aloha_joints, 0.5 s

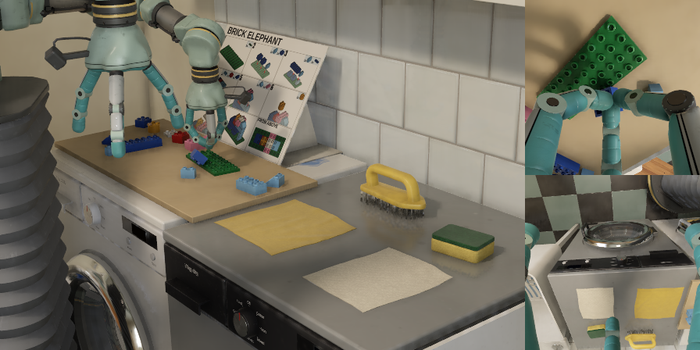R joints -22 126 26 112 -87 92 96, 400 -377 318, 0 0 -100, 0 100 0, 142, tips 0 -82 147, 71 41 147, -71 41 147. L joints 90 50 -107 99 -121 90 -55, 494 307 76, -1 5 -100, 21 -98 -5, 0, tips 0 9 140, 5 -5 139, -5 -5 138. Torso joints 430. Base. Camera 554 -1562 664, 3 94 -34, 100 -4 -3
[1.567, 0.876, -1.861, 1.733, -2.118, 1.576, -0.954, 0.00, 0.000, 0.009, 0.140, 0.005, -0.005, 0.139, -0.005, -0.005, 0.138, -0.393, 2.196, 0.447, 1.946, -1.518, 1.609, 1.670, 1.00, 0.000, -0.082, 0.147, 0.071, 0.041, 0.147, -0.071, 0.041, 0.147, 0.430, 0.000, 0.000, 0.000]

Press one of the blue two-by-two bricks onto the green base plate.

[1.567, 0.888, -1.861, 1.728, -2.121, 1.583, -0.954, 0.18, 0.000, 0.021, 0.147, 0.018, -0.011, 0.147, -0.018, -0.010, 0.146, -0.394, 2.197, 0.448, 1.946, -1.517, 1.609, 1.671, 1.00, 0.000, -0.082, 0.147, 0.071, 0.041, 0.147, -0.071, 0.041, 0.147, 0.430, 0.000, 0.000, 0.000]
